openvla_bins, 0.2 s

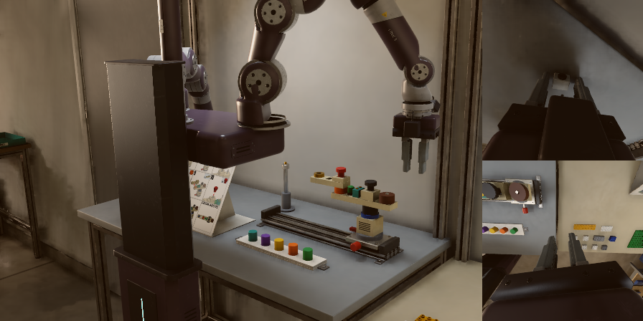R 405 15 1287, 4 97 24, 85 10 -52, 25. L -118 83 2156, 4 97 24, 91 7 -41, 50. Base. Camera 623, -3 -97 -24

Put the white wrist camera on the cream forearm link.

128 128 128 128 128 128 68 128 128 128 128 128 128 0 128 128 128
